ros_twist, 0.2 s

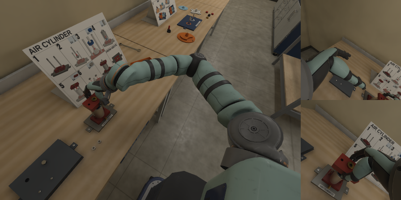R 569 -159 139, 9 20 -98, 99 2 10, 45, tips 13 12 104, 18 69 105, 3 69 105. L 481 153 353, 52 -74 -43, -70 -66 28, 81, tips 13 10 103, 18 -89 104, 3 -89 105. Base. Camera 255 17 596, 24 -54 -81, -85 -52 10

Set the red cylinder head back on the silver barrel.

right_twist: {linear: {x: 0.001, y: 0.000, z: -0.028}, angular: {x: 0.00, y: 0.00, z: 0.00}}
right_gripper: {position: 0.030}
right_thumb: {thumb_x: 0.000, thumb_y: 0.000, thumb_z: 0.000}
right_index: {index_x: 0.000, index_y: 0.000, index_z: 0.000}
right_middle: {middle_x: 0.000, middle_y: 0.000, middle_z: 0.000}
left_twist: {linear: {x: 0.000, y: 0.000, z: 0.000}, angular: {x: 0.00, y: 0.00, z: 0.00}}
left_gripper: {position: 0.081}
left_thumb: {thumb_x: 0.000, thumb_y: 0.000, thumb_z: 0.000}
left_index: {index_x: 0.000, index_y: 0.000, index_z: 0.000}
left_middle: {middle_x: 0.000, middle_y: 0.000, middle_z: 0.000}
cmd_vel: {linear: {x: 0.000, y: 0.000}, angular: {z: 0.00}}
